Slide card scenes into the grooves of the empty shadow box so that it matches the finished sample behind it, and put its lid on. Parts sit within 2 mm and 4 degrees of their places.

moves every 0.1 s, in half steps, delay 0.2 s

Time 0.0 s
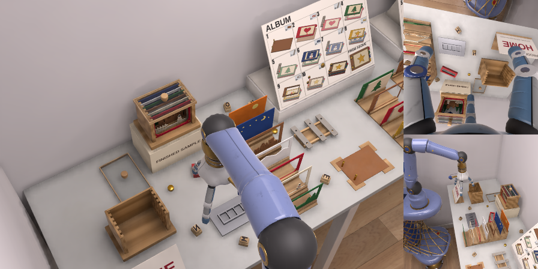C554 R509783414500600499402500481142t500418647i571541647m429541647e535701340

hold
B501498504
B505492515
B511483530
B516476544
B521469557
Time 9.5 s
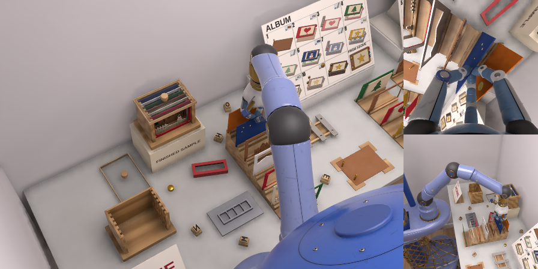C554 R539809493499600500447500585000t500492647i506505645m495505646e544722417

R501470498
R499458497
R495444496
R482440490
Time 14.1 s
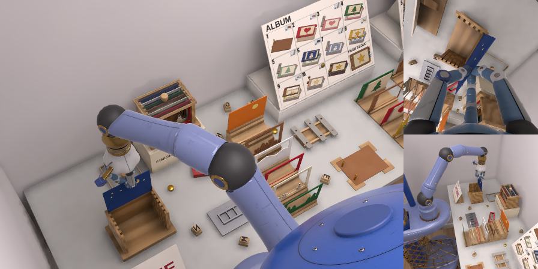C554 R448799429500600496445503584000t500492647i506505645m495505646e514718390

hold
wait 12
R498498499501500498500
R496498499502500494500
R496498499502500494500
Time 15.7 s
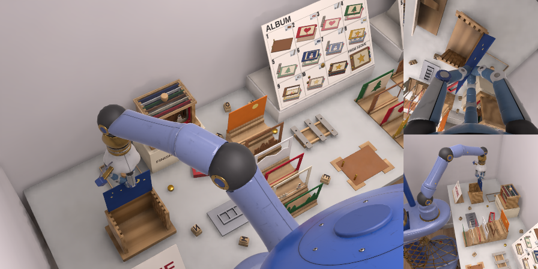C554 R448799429500600496445504584000t500492647i506505645m495505646e513718390

R497498497504500495500
R498496495504500495500
R495496496
R498500499501500498500
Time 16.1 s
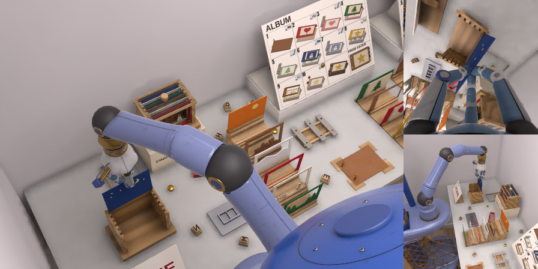C554 R447798429504600498445504584000t500492647i506505645m495505646e511719389

R502504501
R502504501
R500504500
R500504500
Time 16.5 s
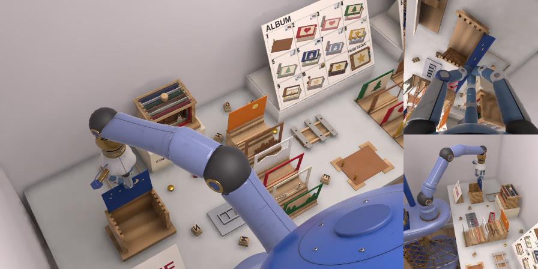C554 R447799429505600499445504584000t500492647i506505645m495505646e511720389

R500504500
R498502499
R496500499
R497500497
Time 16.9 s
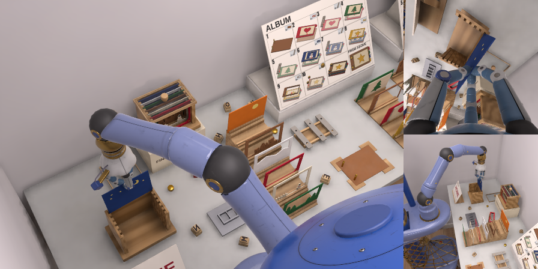C554 R447800429505600499445504584000t500492647i506505645m495505646e511720390

R497502497
R498504499
R500504500
R502504501
